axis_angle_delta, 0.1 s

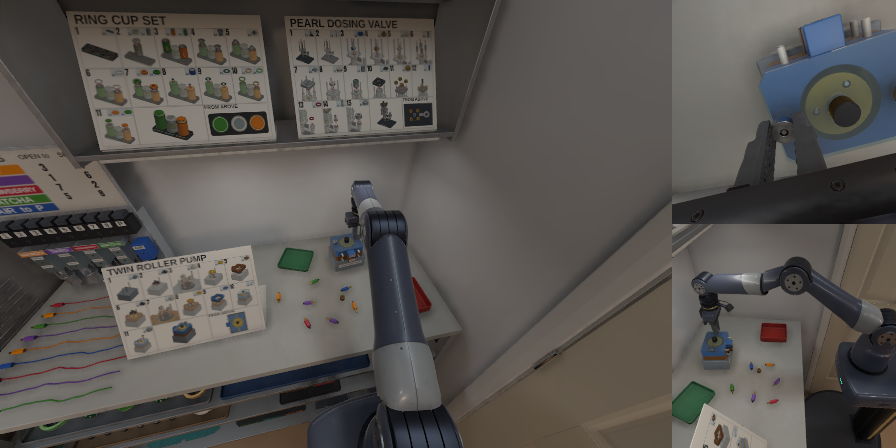R 714 -106 136, -1 0 -100, -8 100 0, 19. Base. Camera 26 135 774, 77 -16 -62, -20 -98 0

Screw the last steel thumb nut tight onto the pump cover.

position: 0.0 0.0 -0.1; rotation: 0.00 0.00 1.00 18.7; gripper: 3.4
base: 0.0 0.0 0.0
